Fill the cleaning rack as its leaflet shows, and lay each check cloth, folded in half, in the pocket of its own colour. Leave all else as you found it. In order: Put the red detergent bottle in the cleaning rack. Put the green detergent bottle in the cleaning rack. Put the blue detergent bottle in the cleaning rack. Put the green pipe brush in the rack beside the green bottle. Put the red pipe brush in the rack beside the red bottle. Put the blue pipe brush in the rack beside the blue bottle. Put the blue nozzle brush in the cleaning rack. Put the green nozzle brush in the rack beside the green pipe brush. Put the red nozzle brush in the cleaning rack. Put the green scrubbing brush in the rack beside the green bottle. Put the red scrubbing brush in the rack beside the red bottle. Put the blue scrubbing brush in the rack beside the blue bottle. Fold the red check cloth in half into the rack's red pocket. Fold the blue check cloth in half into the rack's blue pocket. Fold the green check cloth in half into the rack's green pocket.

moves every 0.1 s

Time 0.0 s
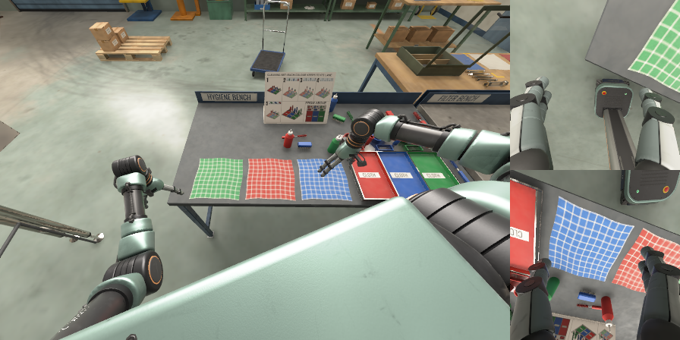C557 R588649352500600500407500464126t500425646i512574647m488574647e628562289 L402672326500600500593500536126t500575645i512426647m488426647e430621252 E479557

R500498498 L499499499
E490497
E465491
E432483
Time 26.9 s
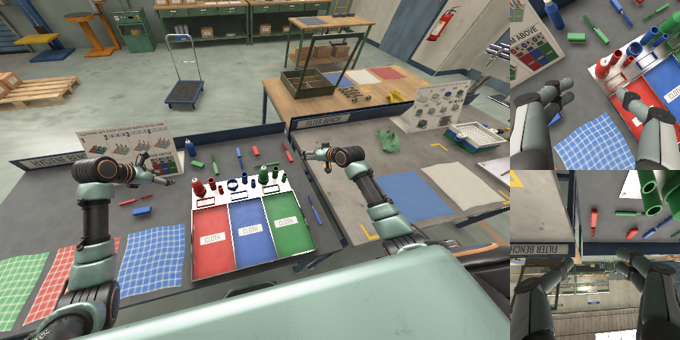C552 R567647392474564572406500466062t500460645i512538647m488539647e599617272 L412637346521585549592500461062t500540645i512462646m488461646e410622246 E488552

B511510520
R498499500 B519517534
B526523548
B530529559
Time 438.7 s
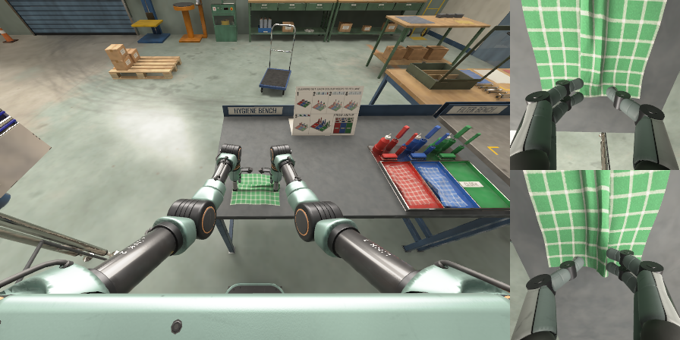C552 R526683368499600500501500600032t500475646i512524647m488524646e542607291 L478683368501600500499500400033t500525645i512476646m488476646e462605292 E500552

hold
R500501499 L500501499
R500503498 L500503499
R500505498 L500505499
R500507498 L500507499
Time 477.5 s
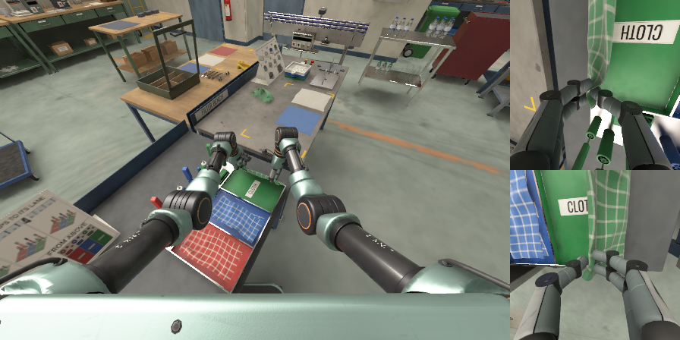C552 R523665366487599489547516587006t500482648i512505644m488505645e543604294 L484669389520595525455532417000t500501645i512489647m488488646e459601296 E500552

R494505487495500502500 L494505488495500502500
R494506487496500502500 L494505489495500502500
R494506487496500502500 L494504489495500502500
R494506488496500502500 L495504489495500502500
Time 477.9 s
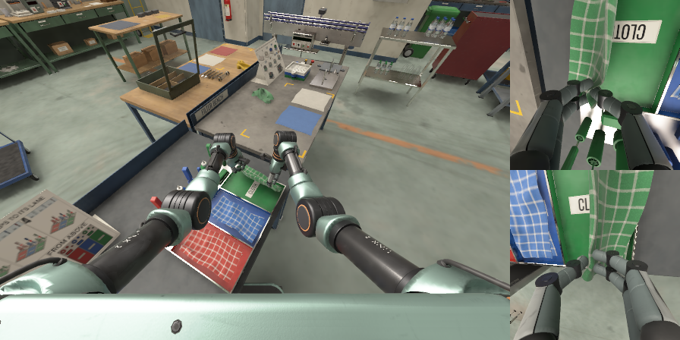C552 R521668361485597482546523586006t500482648i512505644m488505645e543605293 L482672385517597518454524414000t500501645i512489647m488488646e458602296 E500552

R494507488496500502500 L495505489496500502500
R495508488496500502500 L495505489496501502500
R495508488497500503500 L495506489496501502500
R495508488497500503500 L495506490496500502500
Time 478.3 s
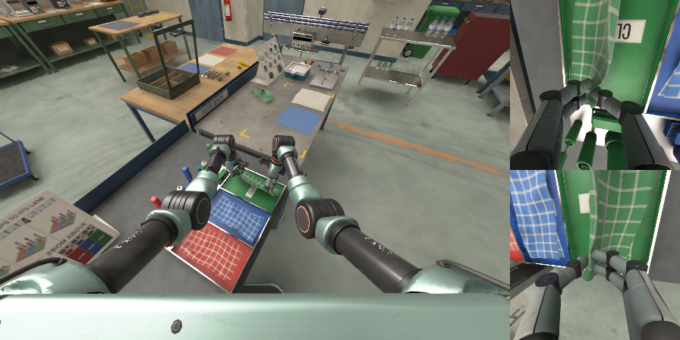C552 R518672357481595477545529584006t500482648i512505644m488504645e542606292 L480675381515598512453517414000t500501645i512489647m488488646e458602296 E500552

R495508489497500502500 L495506489497499502500
R495509489496500502500 L495505489497500502500
R495509489496500502500 L495506489496500502500
R496508490497500501500 L495506490496500502500
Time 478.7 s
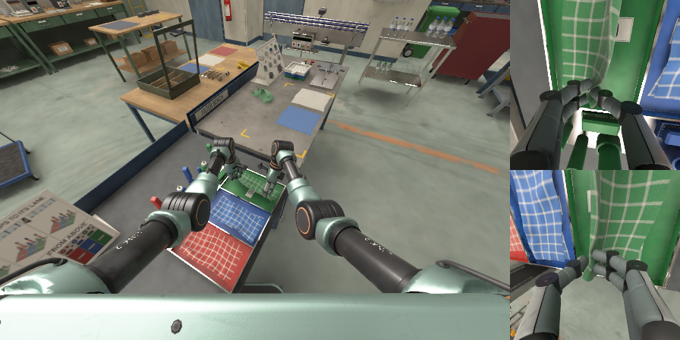C552 R516676353479594472544535583006t500482648i512505644m488504645e543606292 L478678377512599508453513413000t500501645i512489647m488488646e458602296 E500552

R495509489497500501500 L495507489497500502500
R495509489498500502500 L495507488497500502500
R495508489498500502500 L494506488497500502500
R496507490498500501500 L495505489497500502500
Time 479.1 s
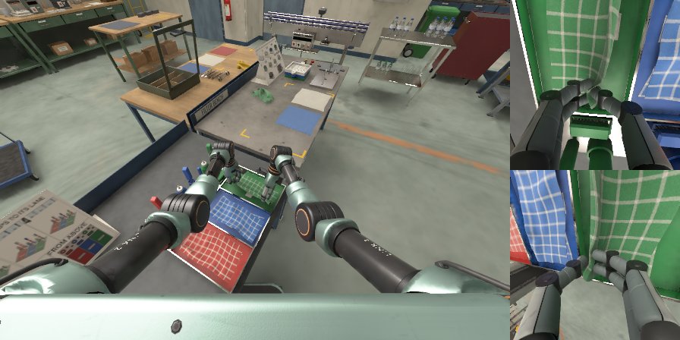C552 R513680348477592468543539581006t500482648i512505644m488505645e542607291 L475682373509600502453506412000t500501645i512489647m488488646e457604295 E500552

R496506491498500501500 L496505491497500501500
R498505493 L498503493498500501500
R499503495499500501500 L498501495499500501500
hold
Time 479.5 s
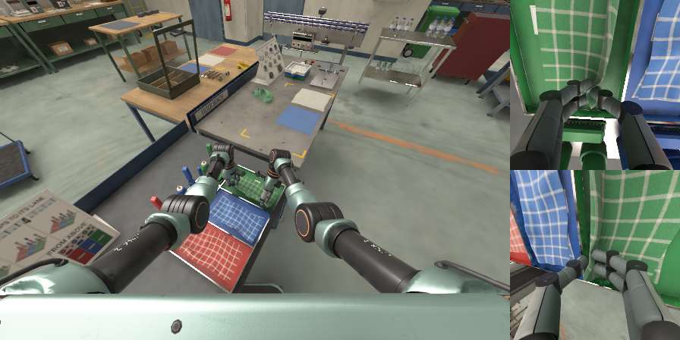C552 R512683346475591466543542580006t500482648i512505644m488504645e542607291 L474684370507600499453502412000t500501645i512489647m488488646e457604294 E500552

L500499498
hold
hold
R499499497t500503498i500510503m500510502 L499498497i500508497m500506498
R499498496499500500500t500495498i500518503m500518502 L498498495499500500500t500501498i500502498m500500499
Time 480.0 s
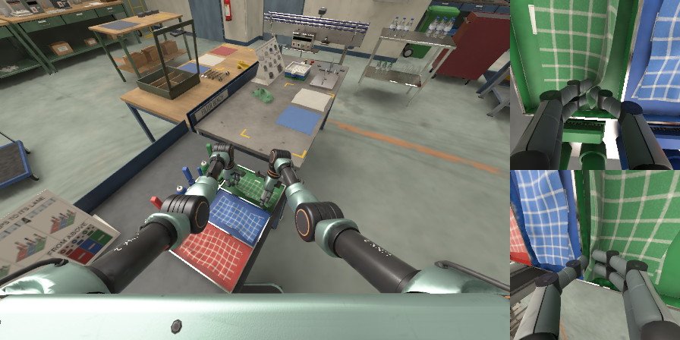C552 R512683346475591466543542580007t500482647i512506645m488506645e542607291 L474684370507600499453502412000t500501645i512489647m488488646e457604294 E500552

R498498495t500488498i500523502m500523501 L497498494t500517500i500490499m500490500
R498497495499500501500 L497497494499500501500t500525501i500483500m500484501
R498497494499500501500 L497496492499500501500t500525501i500483501m500485501
R498496494499500501500t500497500 L497495492499500501500
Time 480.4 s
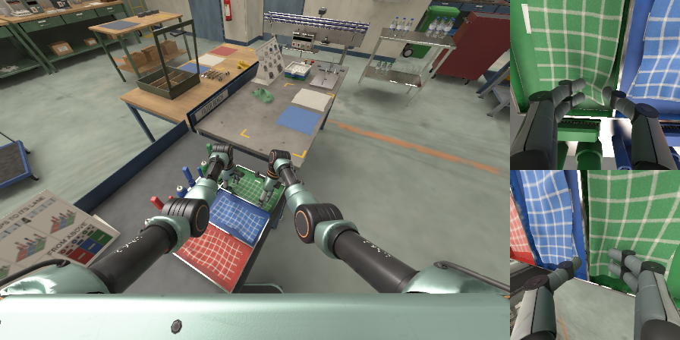C552 R511682344474590464542544579039t500471646i512528647m488528646e542608290 L473683368506600497453500412031t500523646i512476647m488475647e457606292 E500552

R498495494 L497494493499500501500i500495500
R499494495499500500500 L498494493m500498500
R499493496499500500500 L498493494499500500500
R499492497499500501500 L499492496
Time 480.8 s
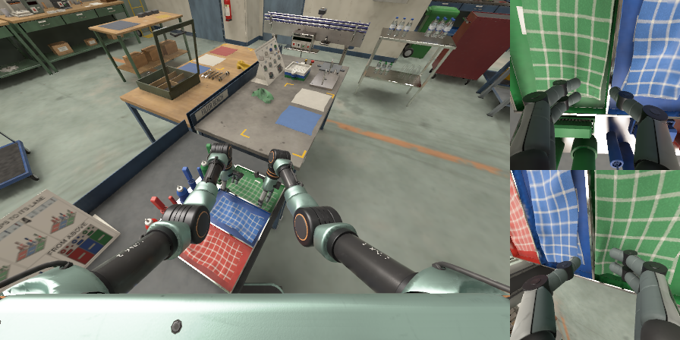C552 R511680343474589463542545579042t500470646i512529647m488529646e541609288 L471681366505600496453499412042t500530645i512471647m488471647e457609290 E500552

R499492497499500501500 L499492497
R500493498 L499494497
R500495498499500500500 L499495497
R500496498 L500496498
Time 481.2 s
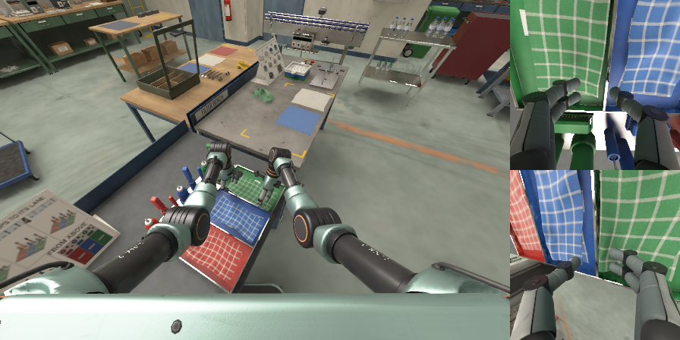C552 R510678342473588462542547578042t500470646i512529647m488529646e541609288 L471679365505600495453498412042t500530645i512471647m488471647e457610289 E500552

L500497498
hold
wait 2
L500499499
R501498499t500496500i500504500m500504500 L500498499t500504500i500496500m500496500
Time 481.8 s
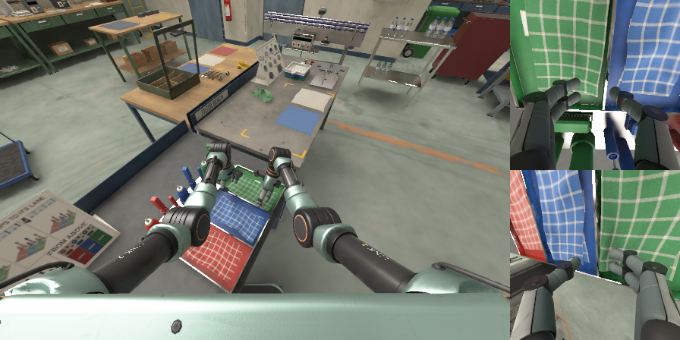C552 R510678342473588461542547578042t500470646i512529647m488529646e541609288 L471678365505600495453498412042t500530645i512471647m488471647e457610289 E500552

R503492502501500500500t500487500i500512500m500512500 L500493498t500512500i500488500m500487500
R506485505502499501500t500486500i500513500m500513500 L499487498t500513500i500487500m500487500
R509477507504498501500 L499480498501500500500
R513472510505497500500 L499475498501498500500
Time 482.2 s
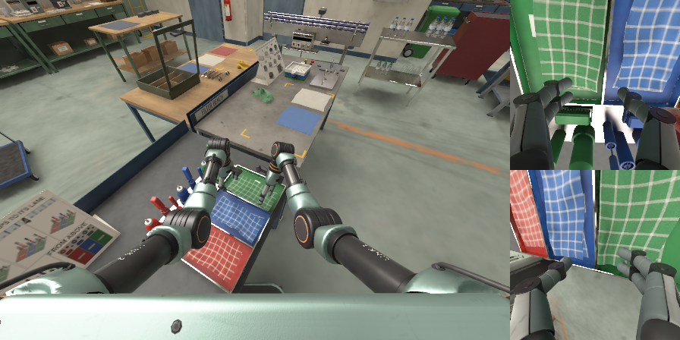C552 R513671345473590465540544580068t500457646i512542647m488542646e542610287 L471672364506600496453499412067t500543645i512459647m488459647e458611287 E500552

R518471512507495499500 L499472499502496499500
R523472514509493498500 L498471501503494498500m500499500
R524476513510492497500 L498473503504492498500
R524477512511491497500 L498475504504490498500i500499500
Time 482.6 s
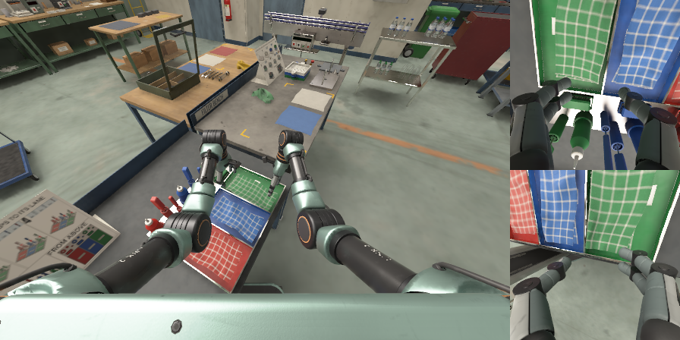C552 R522660352479594475533531589069t500456646i512542647m488542646e543611288 L470661366508600502462505408069t500544645i512458647m488458647e458612286 E500552

R524478512511491497500 L499477505504490498500
R524478513511491497500 L498477504505491498500
R524478513511492497500 L498477504505491498500
R524478512511492497500 L498478505505490497500
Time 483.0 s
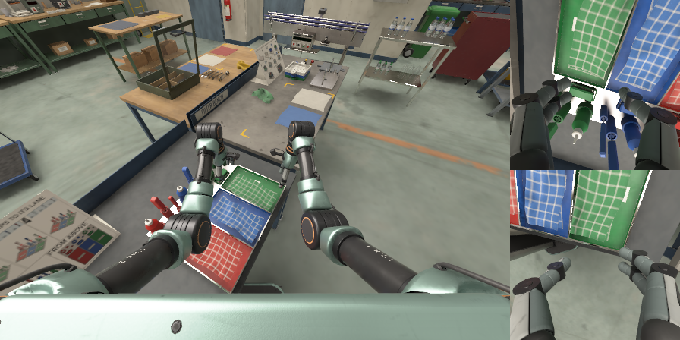C552 R533651358485598488522515596069t500456646i512542647m488542646e546612287 L469651368511599510476512404069t500544645i512457647m488458647e458613285 E500552

R524478512511491497500 L498478505505490498500
R524478512511491497500 L498478504504491498500
R524478512511491497500 L499477504504491498500
R524480512511492497500 L499478505505491498500
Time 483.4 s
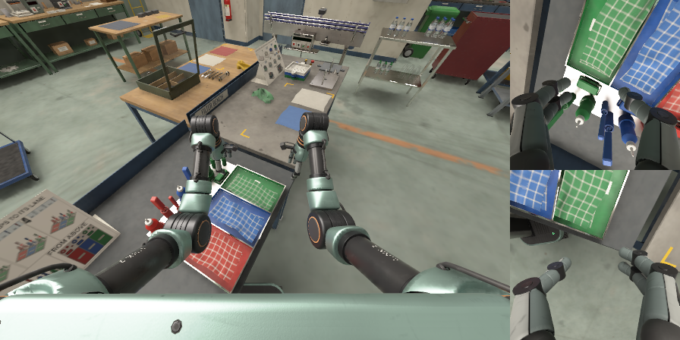C552 R543642364490599503509498600070t500456646i512542647m488542646e551612288 L469642371512598518490519402069t500544645i512457647m488458647e458613285 E500552

R521481511510493497500 L499480504504492498500
R517484508508494497500 L499484503503493498500
R512488506506495498500 L498488502503495499500
R509492504504497499500 L499492500502497499500
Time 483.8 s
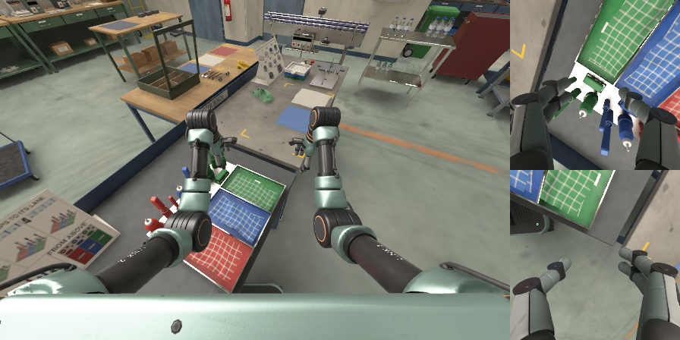C552 R550636368493599513500487599070t500456646i512542647m488542646e555612288 L468636373512596524499524403069t500544645i512457647m488458647e458612286 E500552

R504495501 L500495499
L500498499
R500499499
hold
hold
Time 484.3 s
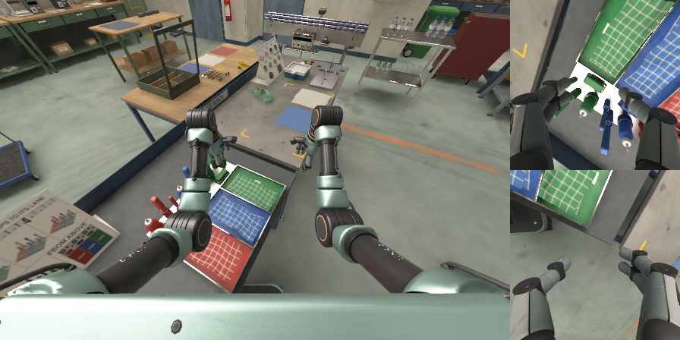C552 R551636369493599514500486599070t500456646i512542647m488542646e556612288 L468636373512596524500524403069t500544645i512457647m488458647e458612286 E500552

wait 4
B499498500
B495492502
R500499498 L500499499 B490483504
B485474505
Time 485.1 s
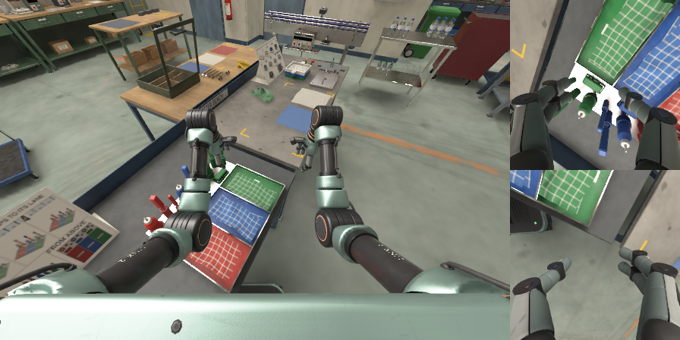C552 R552636368493599513500487599070t500456646i512542647m488542646e559612287 L469636373513596524500524403069t500544645i512457647m488458647e461612284 E500552

B480466506
B475458508
B471452510
B469448511
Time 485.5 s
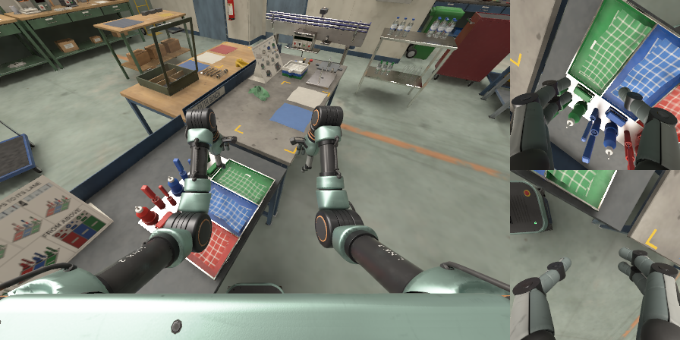C552 R551636368493599514500486599070t500456646i512542647m488542646e556612288 L468636373513596524500524403069t500544645i512457647m488458647e459612286 E500552

B467444511
B465441512
B465441512
B465439512
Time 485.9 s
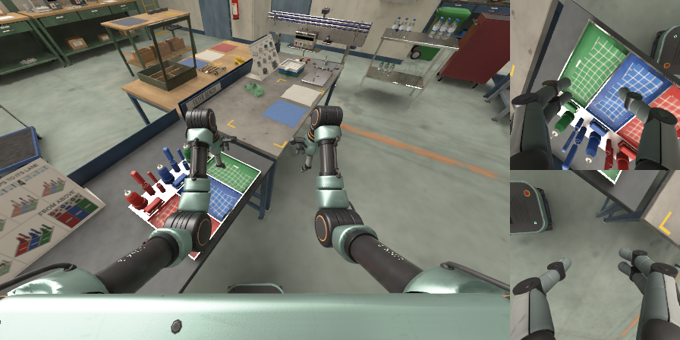C552 R551636368493599514500486599070t500456646i512542647m488542646e556612288 L468636373513596524500524403069t500544645i512457647m488458647e458612286 E500552

B467443511
B468446510
B471450510
B475457509
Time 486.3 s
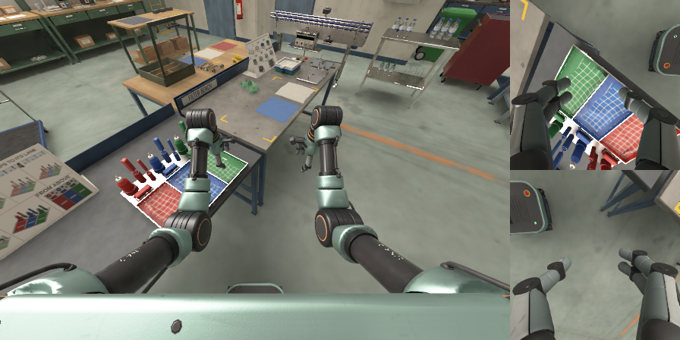C552 R551636369493599514500486599070t500456646i512542647m488542646e555612289 L468636373512596524500524403069t500544645i512457647m488458647e457612287 E500552

B479464507
B483472506
B488480504
B494490502
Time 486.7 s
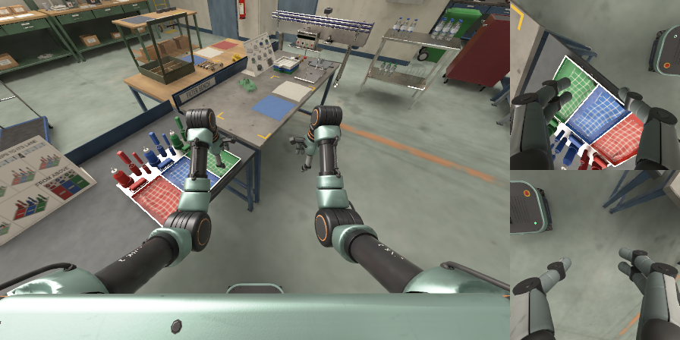C552 R550636369493599514500486599070t500456646i512542647m488542646e555612289 L467636374512596524500524403069t500544645i512457647m488458647e457612286 E500552

hold
hold
B500500500
hold
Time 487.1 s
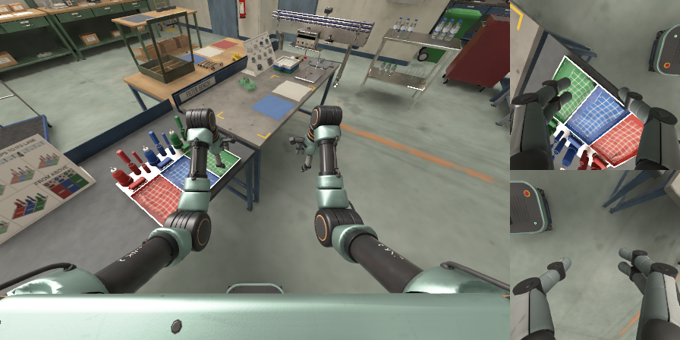C552 R551636369493599514500486599070t500456646i512542647m488542646e557612288 L468636373513596524500524403069t500544645i512457647m488458647e459612286 E500552

hold
hold
hold
hold
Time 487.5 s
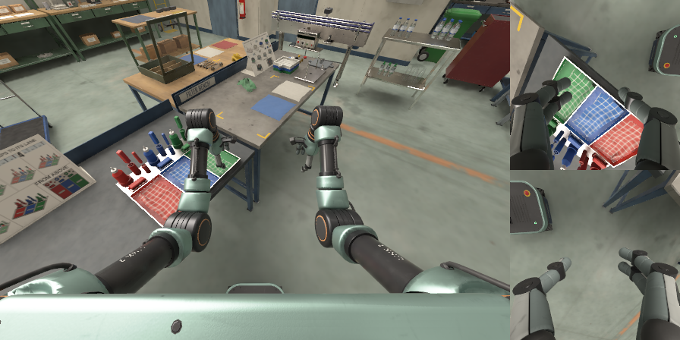C552 R551636369493599514500486599070t500456646i512542647m488542646e556612289 L468636373512596524500524403069t500544645i512457647m488458647e458612286 E500552

hold
hold
hold
hold
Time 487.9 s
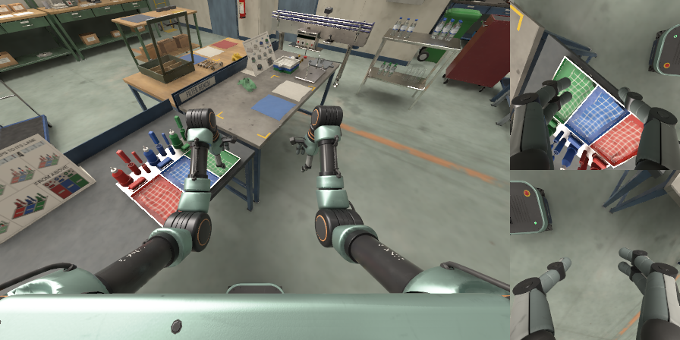C552 R551636368493599514500486599070t500456646i512542647m488542646e556612288 L468636373512596524500524403069t500544645i512457647m488458647e458612286 E500552

hold
hold
hold
hold
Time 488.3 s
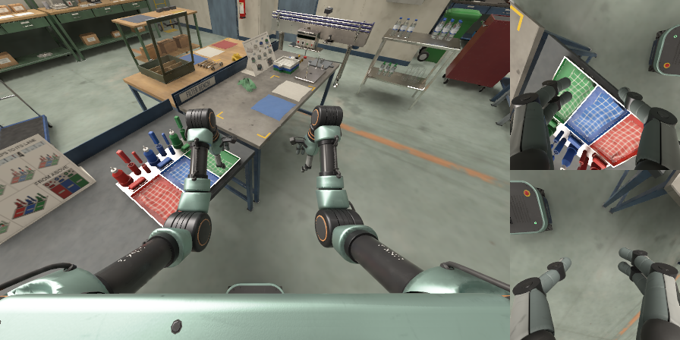C552 R551636369493599514500486599070t500456646i512542647m488542646e556612288 L468636373512596524500524403069t500544645i512457647m488458647e458612286 E500552

done
